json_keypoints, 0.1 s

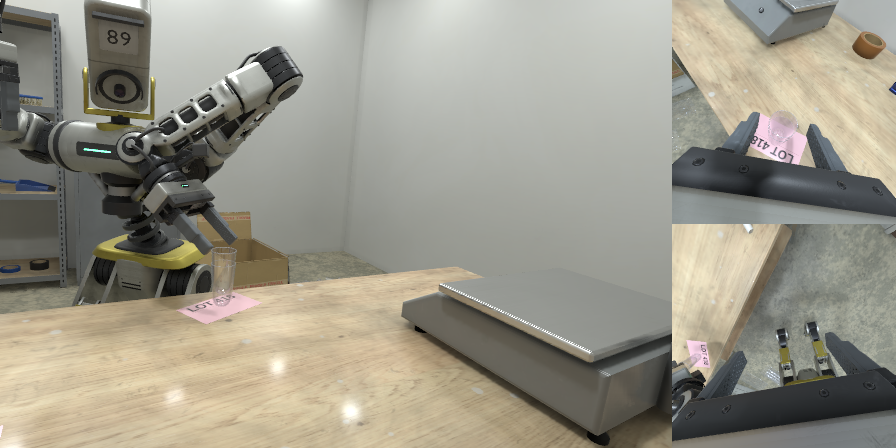R 401 45 280, 0 0 -100, 0 -100 0, 110. L 304 418 115, 4 77 -64, 100 -5 0, 66. Camera 935 765 298, -96 -22 -19, -24 97 9
{"right": {"points": [400.8, 44.7, 399.9, 400.8, 109.8, 279.9, 400.8, -20.2, 279.9]}, "left": {"points": [299.7, 325.4, 191.3, 347.6, 415.4, 114.8, 261.4, 420.1, 115.1]}}

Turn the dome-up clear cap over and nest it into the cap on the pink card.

{"right": {"points": [400.7, 44.5, 400.0, 400.7, 109.6, 280.0, 400.7, -20.4, 279.9]}, "left": {"points": [298.7, 306.2, 225.2, 349.1, 396.2, 148.8, 257.8, 401.2, 149.1]}}
